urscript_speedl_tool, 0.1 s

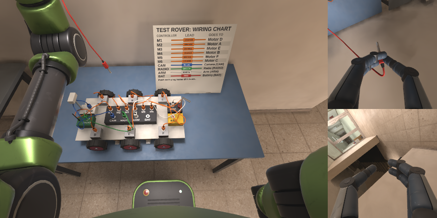R 854 440 33, 87 45 23, -50 78 38, 26, tips 0 -22 146, 12 21 147, -12 21 147. L -419 56 512, -39 70 60, -81 -57 14, 0, tips 0 10 145, 12 1 143, -12 -13 146. Base. Head -2 60. Camera 1647, 0 87 50, 100 0 0

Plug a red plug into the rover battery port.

speedl(in_tool([-0.009, 0.002, -0.011, 0.00, 0.00, 0.00]), a=5) # right
rq_move(202) # right
set_thumb([0.000, 0.000, 0.000]) # right
set_index([0.000, 0.000, 0.000]) # right
set_middle([0.000, 0.000, 0.000]) # right
speedl(in_tool([0.004, 0.009, 0.012, 0.00, 0.00, 0.00]), a=5) # left
rq_move(255) # left
set_thumb([0.000, 0.000, 0.000]) # left
set_index([0.000, 0.000, 0.000]) # left
set_middle([0.000, 0.000, 0.000]) # left
set_base([0.003, 0.006, 0.00])
set_head([0.00, 0.00])
